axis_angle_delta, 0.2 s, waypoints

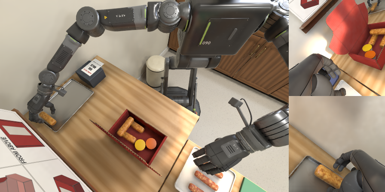R 353 -825 898, 22 -14 -97, 81 -52 26, 46, tips 15 16 124, 24 77 125, 6 78 125, -10 40 66, -21 39 60. L 534 -121 1035, 7 -16 -98, -42 89 -17, 32, tips 15 -23 124, 21 -70 125, 4 -71 125, -12 -71 122, -28 -73 110. Base. Camera 581 -317 1539, -48 -1 -88, -1 100 -1

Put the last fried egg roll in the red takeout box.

right position: 0.0 -0.1 -1.2; rotation: 0.39 0.82 0.41 0.1; gripper: 4.6; thumb: 0.0 0.0 0.0; index: 0.0 0.0 0.0; middle: 0.0 0.0 0.0; ring: 0.0 0.0 0.0; little: 0.0 0.0 0.0
left position: 0.0 0.0 0.0; gripper: 3.3; thumb: 0.0 0.0 0.0; index: 0.0 0.0 0.0; middle: 0.0 0.0 0.0; ring: 0.0 0.0 0.0; little: 0.0 0.0 0.0
base: 0.0 0.0 0.0
